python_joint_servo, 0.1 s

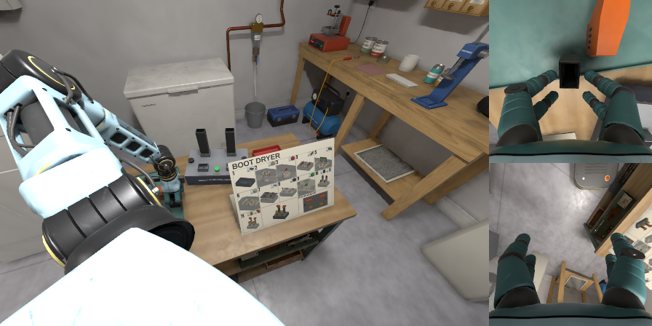R joints -11 131 25 120 -50 78 129, 382 -259 414, 0 0 -100, 0 100 0, 112, tips 19 -66 131, 19 66 131, -19 66 131, -19 -66 131. L joints -1 110 -61 112 -93 29 63, 211 520 73, -6 5 -100, 64 77 0, 38, tips 19 27 131, 19 -27 131, -19 -27 131, -19 28 131. Torso joints 808. Base. Head 42 48. Camera 111 54 706, 50 45 -75, 67 -74 0
right.servo_j([-0.192, 2.293, 0.438, 2.089, -0.867, 1.368, 2.250])
right.gripper.move(0.112)
right.move_thumb(0.019, -0.066, 0.131)
right.move_index(0.019, 0.066, 0.131)
right.move_middle(-0.019, 0.066, 0.131)
right.move_ring(-0.019, -0.066, 0.131)
left.servo_j([-0.023, 1.925, -1.064, 1.952, -1.619, 0.511, 1.096])
left.gripper.move(0.038)
left.move_thumb(0.019, 0.027, 0.131)
left.move_index(0.019, -0.027, 0.131)
left.move_middle(-0.019, -0.027, 0.131)
left.move_ring(-0.019, 0.028, 0.131)
torso.move(0.808)
base.move(0.000, 0.000, 0.000)
head.move(0.734, 0.839)

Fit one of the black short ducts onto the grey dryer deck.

left.servo_j([-0.030, 1.905, -1.062, 1.939, -1.634, 0.511, 1.104])
left.gripper.move(0.039)
left.move_index(0.019, -0.028, 0.131)
left.move_ring(-0.019, 0.027, 0.130)
